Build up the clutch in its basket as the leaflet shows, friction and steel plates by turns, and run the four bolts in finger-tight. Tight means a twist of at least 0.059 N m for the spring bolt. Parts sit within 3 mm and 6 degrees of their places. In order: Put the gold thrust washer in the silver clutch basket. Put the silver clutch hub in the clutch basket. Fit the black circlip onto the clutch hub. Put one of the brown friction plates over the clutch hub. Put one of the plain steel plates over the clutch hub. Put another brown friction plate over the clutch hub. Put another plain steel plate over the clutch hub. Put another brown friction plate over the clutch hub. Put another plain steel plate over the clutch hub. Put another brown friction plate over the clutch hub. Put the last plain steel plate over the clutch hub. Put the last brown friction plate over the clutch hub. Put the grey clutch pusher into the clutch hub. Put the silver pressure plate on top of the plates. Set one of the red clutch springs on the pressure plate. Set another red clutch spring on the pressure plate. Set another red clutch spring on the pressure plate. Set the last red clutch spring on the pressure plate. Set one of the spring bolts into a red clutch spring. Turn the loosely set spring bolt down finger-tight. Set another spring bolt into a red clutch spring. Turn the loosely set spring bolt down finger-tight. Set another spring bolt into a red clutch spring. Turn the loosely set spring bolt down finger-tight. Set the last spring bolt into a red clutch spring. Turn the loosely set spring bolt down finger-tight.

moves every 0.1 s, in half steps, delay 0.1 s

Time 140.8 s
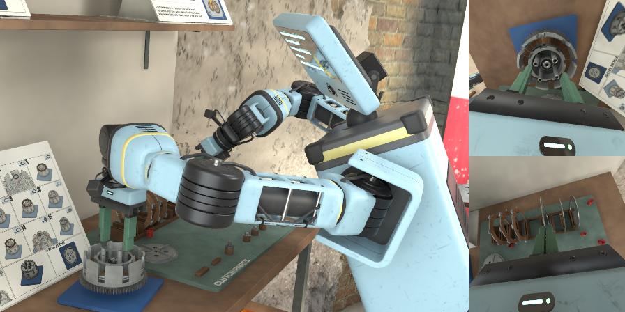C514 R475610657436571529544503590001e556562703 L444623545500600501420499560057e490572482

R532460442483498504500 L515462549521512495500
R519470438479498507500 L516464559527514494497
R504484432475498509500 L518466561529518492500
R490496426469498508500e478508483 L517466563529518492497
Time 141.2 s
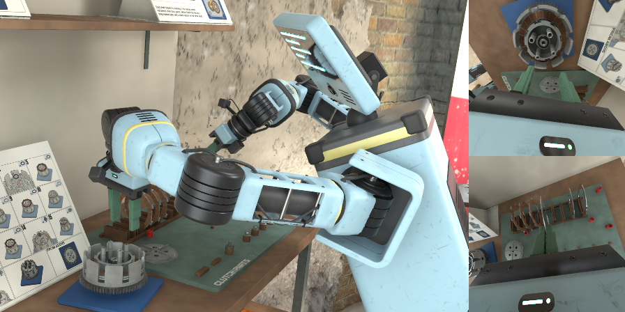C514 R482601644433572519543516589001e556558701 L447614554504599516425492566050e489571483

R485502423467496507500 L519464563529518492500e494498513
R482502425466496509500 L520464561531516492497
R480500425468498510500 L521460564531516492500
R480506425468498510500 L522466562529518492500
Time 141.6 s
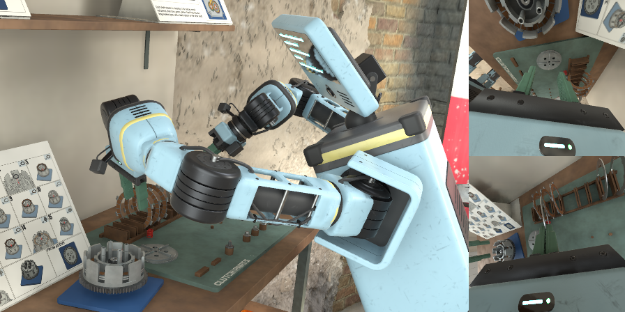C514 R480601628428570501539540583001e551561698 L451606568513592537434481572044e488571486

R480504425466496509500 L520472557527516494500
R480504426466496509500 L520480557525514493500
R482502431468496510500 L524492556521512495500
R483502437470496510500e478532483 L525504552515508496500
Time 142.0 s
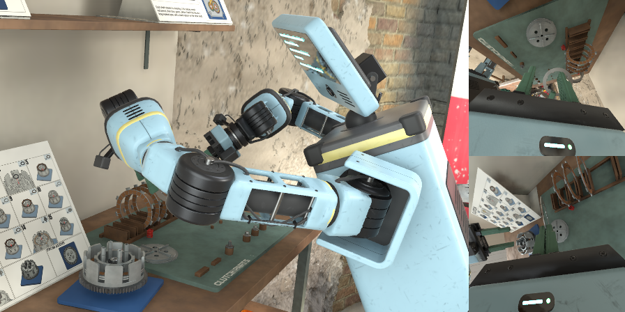C514 R475602612424563483535561571001e544569693 L456600581523582552442469575044e485574490

R489500452477498507500 L524510548513506496500
R492500471485498504500 L522512542510506497500
R496500487 L518510531508504499500
L511506522506502499500
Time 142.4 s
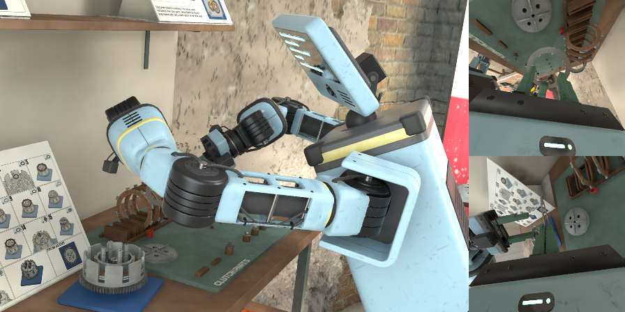C514 R472602601422555471530574560001e540574690 L461602591528576558445463575044e483577494

hold
hold
hold
hold
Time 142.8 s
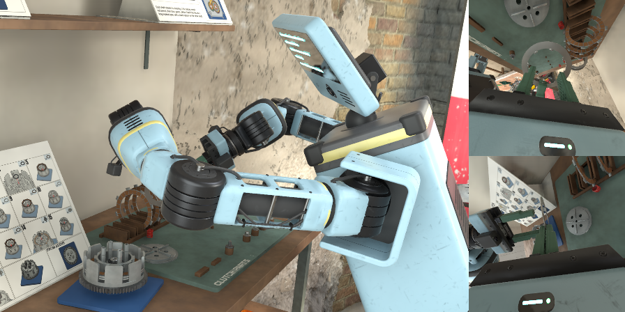C514 R472602601422555471530574560001e540575690 L463603594529574560445461574044e483578495

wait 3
L501504504
L505508507
L507512509498500500500
L507514511
L506514513
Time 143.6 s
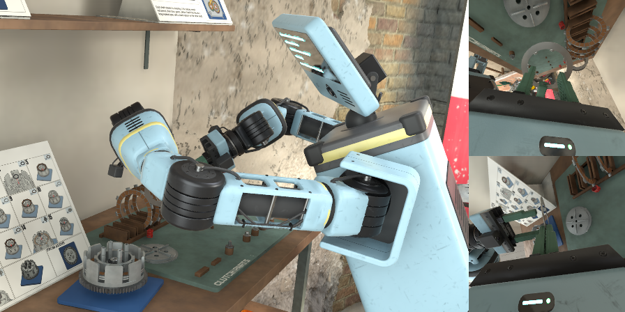C514 R472602601422555471530574560001e540575690 L463604595529574560445462574044e483578496

L505514511
L505510509
L503506505
hold
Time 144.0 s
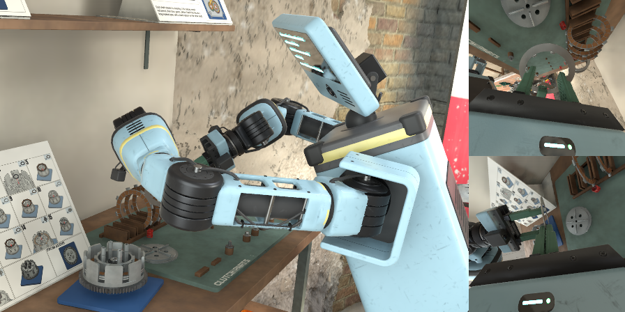C514 R472602601422555471530574560001e540575690 L465607598529575560445462575044e482579497

L500502500500500500520
hold
hold
R500500500
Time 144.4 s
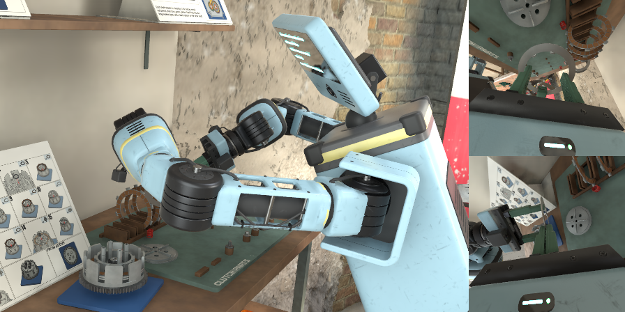C514 R472602601422555471530574560001e540575690 L465607598529575560445462575058e482579497

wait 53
R500500500500500502514
R500500500500500502512
hold
hold
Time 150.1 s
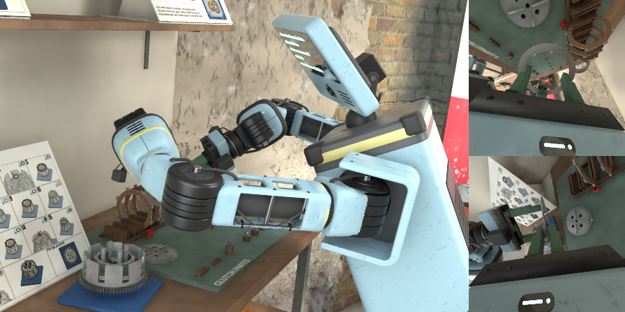C514 R472602601421554471529575560013e540575690 L465608598529575559445462575058e482579497

R500500500500500500508
R502498500
R506496503
R513490506
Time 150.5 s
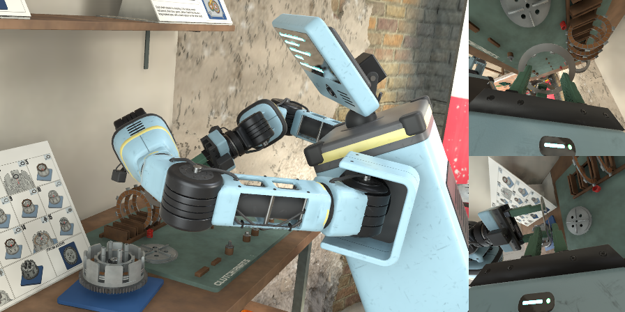C514 R473602601421554471529575560021e540575690 L465608598529575559445462575058e482579497

R521486509
R523486511504502499500
R516492512510502497500 L498500498498498500500
R500502514517502494500 L495502489496496499500e503488494
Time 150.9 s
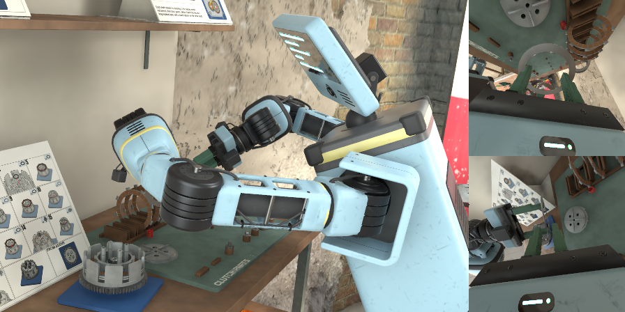C514 R477599603421555472530573561021e542573692 L465607598529575559445462575058e482579497

R485516520525502491500 L489504478492490501500
R477522521532502490500 L485506466486484502500
R475524521534502491500 L482508455480480501500
R475524523534504491500 L479510449478478501500
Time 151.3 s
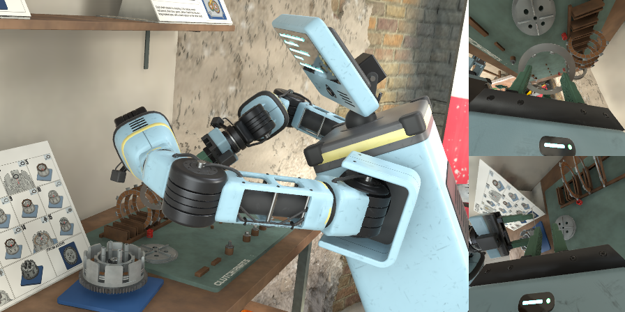C514 R474602607424563483534560572021e541568689 L463608594525579556440467573058e483577494

R472524524534504491500 L479512449478476501500
R475524523534504491500 L477510448478476501500
R475524521534502491500 L477510446476476501500
R475524521534502491500 L478508444478476501500
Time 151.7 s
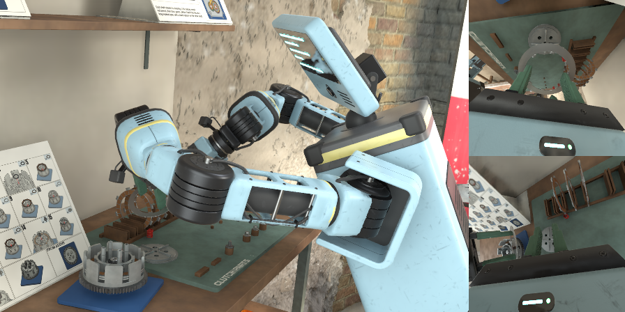C514 R468607611429570502540538584021e537564681 L458611582515587546428478566058e486574490

R473522522533504493500 L479508447478476501500
R473522522533504493500 L479508447476476501500
R473522522529504492500 L479510447475476503500
R473524520523502493500 L479508447477476503500
